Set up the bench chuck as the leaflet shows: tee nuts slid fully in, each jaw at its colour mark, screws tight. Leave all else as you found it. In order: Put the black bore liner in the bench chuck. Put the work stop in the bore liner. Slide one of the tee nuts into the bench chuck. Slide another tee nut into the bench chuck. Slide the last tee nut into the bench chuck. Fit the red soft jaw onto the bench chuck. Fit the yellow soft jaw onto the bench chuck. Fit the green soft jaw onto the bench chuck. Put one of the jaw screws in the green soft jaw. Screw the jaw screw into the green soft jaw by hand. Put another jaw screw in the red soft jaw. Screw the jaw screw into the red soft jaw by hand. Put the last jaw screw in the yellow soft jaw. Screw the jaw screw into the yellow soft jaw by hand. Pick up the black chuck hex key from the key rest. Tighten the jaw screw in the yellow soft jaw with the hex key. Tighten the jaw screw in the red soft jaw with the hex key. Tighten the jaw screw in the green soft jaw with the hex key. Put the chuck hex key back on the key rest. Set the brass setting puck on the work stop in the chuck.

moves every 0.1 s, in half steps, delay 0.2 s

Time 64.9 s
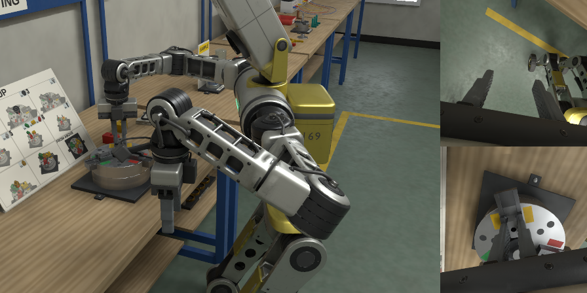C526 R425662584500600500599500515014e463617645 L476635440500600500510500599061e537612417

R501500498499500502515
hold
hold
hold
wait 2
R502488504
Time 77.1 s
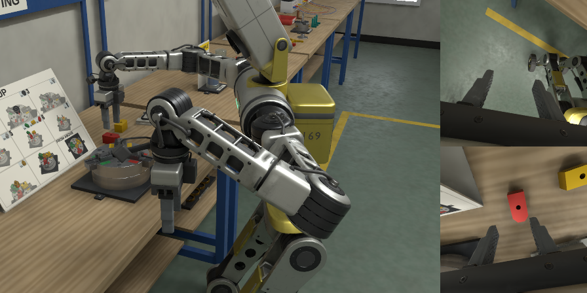C526 R409670633500600500536500593050e476619659 L476635440500600500510500599061e537612417

R500500500
hold
R500504500500500500490
R499518497
R499534497
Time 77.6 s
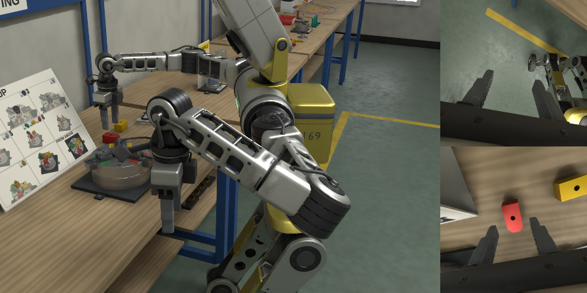C526 R407672636500600500536500593049e476620659 L476635440500600500510500599061e537612417

R501546498
R501548498e504508501
R501540498
R500526500499500502500
R500514500
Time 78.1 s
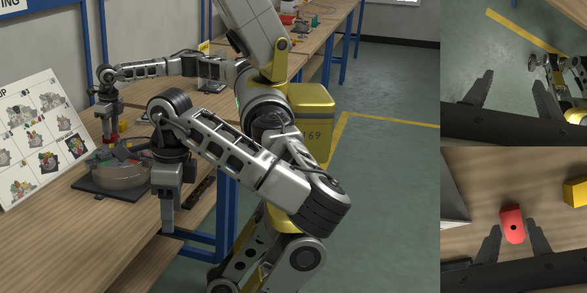C526 R407682636500600500536500593040e476622658 L476635440500600500510500599061e537611417

hold
hold
R500500500500500500460
hold
R500500500
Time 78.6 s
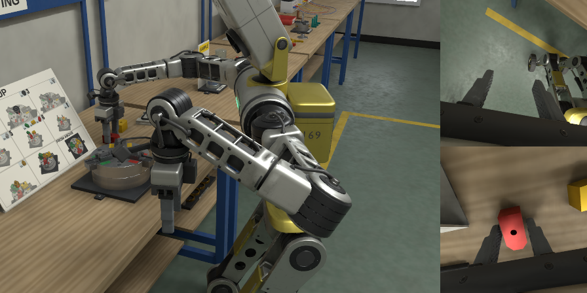C526 R407684636499600500536500593037e476623658 L476635440500600500510500599061e537611417

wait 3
R500484500
R500464500
R501442498500502500500
R504430493500508500500
R511432481501526498500
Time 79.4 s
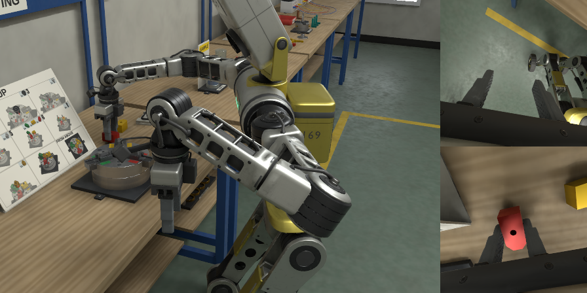C526 R407681636499600500536500593030e476622659 L476635440500600500510500599061e537611417

R515444467502544497500
R522458452502560497500
R528470444501572496500
R530474441499578497500
R530476441501580496500
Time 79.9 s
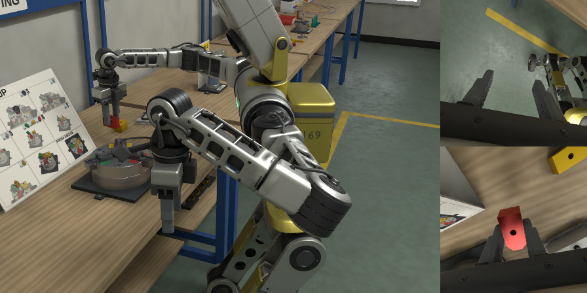C526 R411665629501600501563499578030e475617658 L476635440500600500510500599061e537611417

R530476441499580494500
R528476440498580496500
R528474440498580496500e488488492
R528476440498580496500e492486490
R528480440498578496500
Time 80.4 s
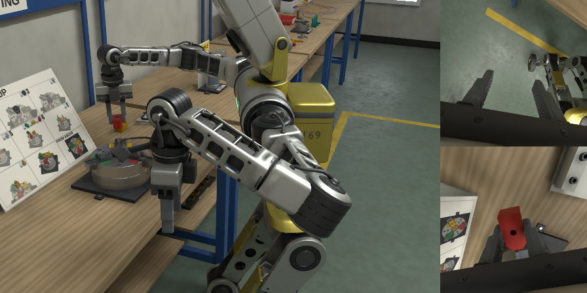C526 R419659613505600499599496516030e473616656 L476635440500600500510500599061e537611417

R528484440497578498500
R528488440497580498500
R528494440497580498500
R527496439494580498500
R526496440496580499500
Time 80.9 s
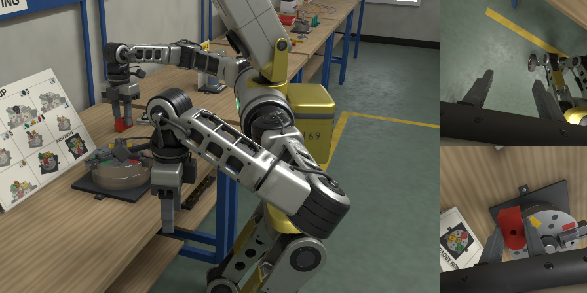C526 R426654597504600493584493446030e470614654 L476635440500600500510500599061e537612417

R526496440496580499500
R526496440496580499500e485488483
R526496440494580501500
R526498443496578502500
R525504449497570501500
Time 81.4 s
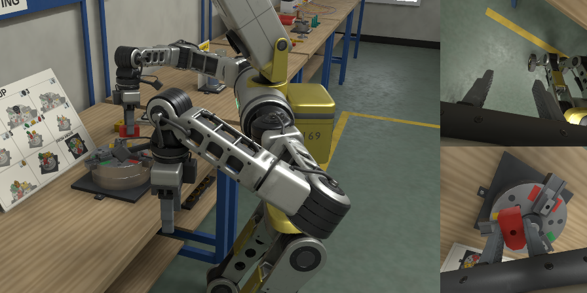C526 R433653580497599488525489404030e467613650 L476635440500600500510500599061e537611417

R520508456497560501500
R513512470497542501500
R506516484499522502500
R503512495500510500500
hold
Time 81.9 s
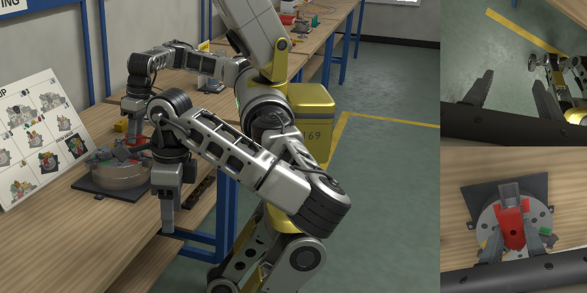C526 R439654568489599490469487406030e461611643 L476635440500600500510500599061e537611417

hold
R502506501
R501512503499500502500
R499510502
R498506499
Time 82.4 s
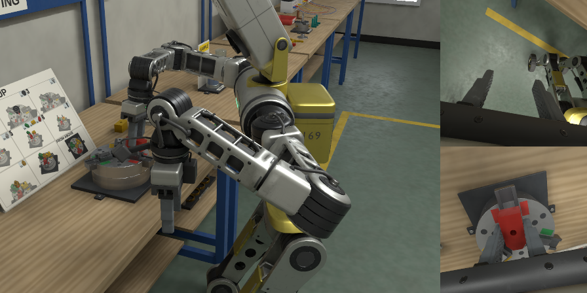C526 R439656567488599490464487408030e461612642 L476635440500600500510500599061e537611417

R495502497
R492502497
R494502498501500498500
R496500499502500497500
R496500499507500493500
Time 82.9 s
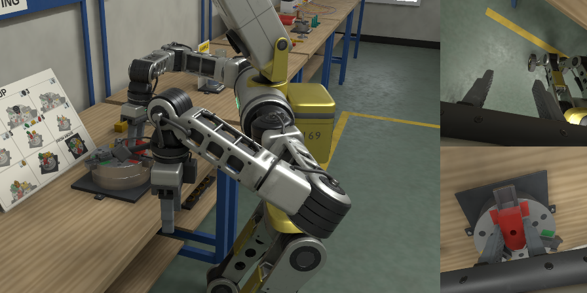C526 R439658567488599490465486408030e461613642 L476635440500600500510500599061e537611417

R497502501511500488500
R497506501512500486500
R499508502511502488500
hold
R499502502503500499500
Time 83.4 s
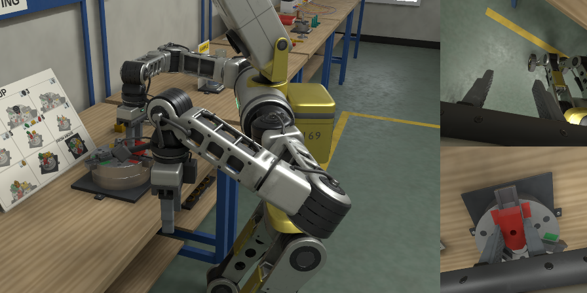C526 R438659567498600497464496407030e458612638 L476635440500600500510500599061e537611417

hold
hold
R499502502500500500516
hold
hold
hold
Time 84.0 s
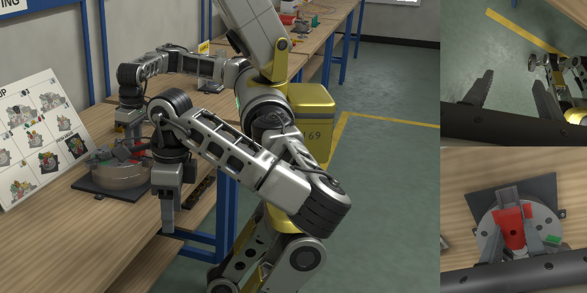C526 R438660567500600499463499407031e458612636 L476635440500600500510500599061e537611417

hold
hold
R500482500
R499466504500498500500
R494460520500490500500
R488464543500480500504
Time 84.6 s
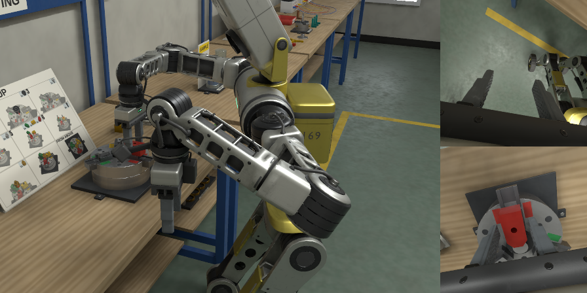C526 R438657567500600499463499407046e458612636 L476635440500600500510500599061e537611417

R479478570500466500500
R475492591500456500500
R471498601500450500500
R471502604502448501500
R471508604502448501500e548504551
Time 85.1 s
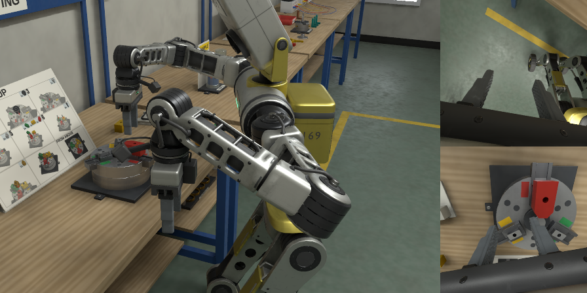C526 R434651584500600499491499400050e464610646 L476635440500600500510500599061e537611417

R470514603500448500500e546506546
R470520603500450500500e542510538
R471528601500450500500e542514535
R471530601502450501500e536512529
R471530601502450501500e532512521
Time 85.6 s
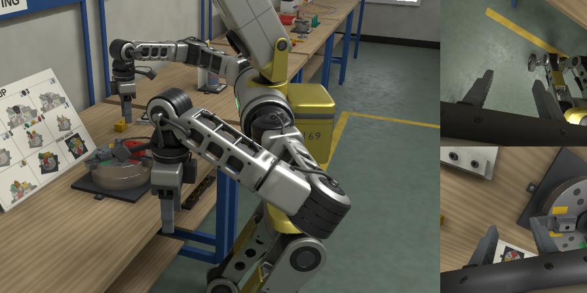C526 R426655612500600499537499407050e477612659 L476635440500600500510500599061e537612417

R471530601500450500500e524510518
R471530601500448500500e520508513
R472530599502448501500e513504509
R472530599502450501500
R470530598502452501500
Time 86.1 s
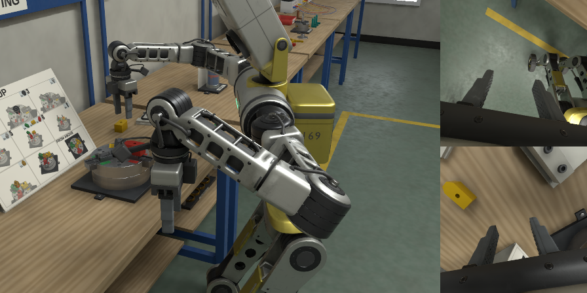C526 R418663639501600499575499434050e484615665 L476635440500600500510500599061e537611417

R473530595500452500500
R478526576500460500500
R485522555502472501500
R491512528502484501500
hold
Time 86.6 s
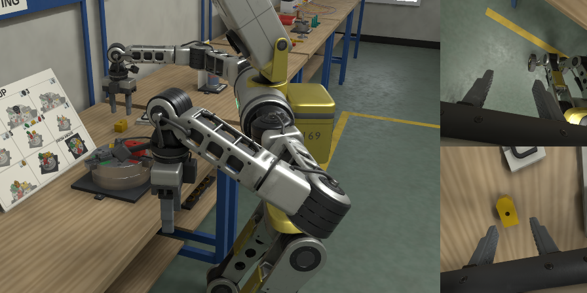C526 R412671663501600500595499469050e483617664 L476635440500600500510500599061e537611417

R498500499
hold
hold
hold
R499516497499500502490
R499534497
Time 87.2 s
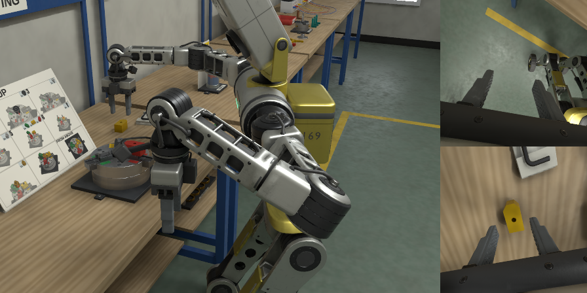C526 R411672665501600500596499473050e482618664 L476635440500600500510500599061e537611417

R500546500
R500548500
R500540500
R500528500
R500514500
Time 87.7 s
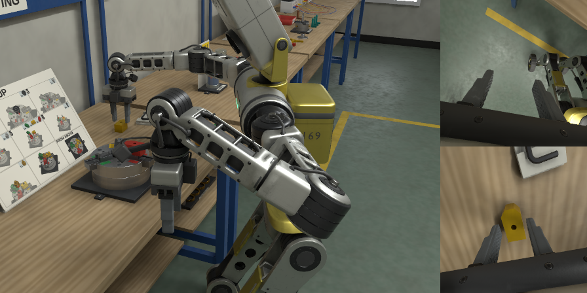C526 R411680665500600500596500473040e483621664 L476635440500600500510500599061e537611417

hold
hold
R500500500500502500460
hold
R500500500500500500500
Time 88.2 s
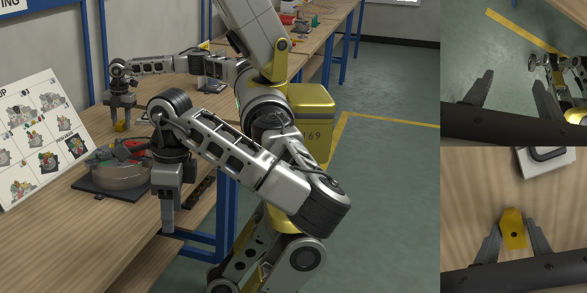C526 R411684665500600500596500473040e482622663 L476635440500600500510500599061e537611417

hold
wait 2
R500484500
R500466500
R499444497500502500500
R501430491500508500500
